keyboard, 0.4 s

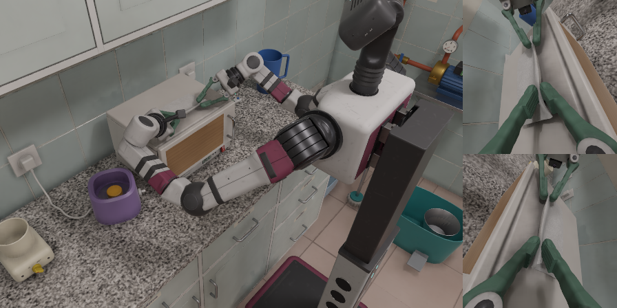R -79 762 1051, -79 48 -39, -61 -57 54, 3. L -163 760 955, 28 48 83, 61 58 -54, 3. Camera 1008, 2 69 73, 100 -2 0

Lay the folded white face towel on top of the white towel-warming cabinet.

R> d1 r1 s1 z10 L> d1 r1 s1 z10
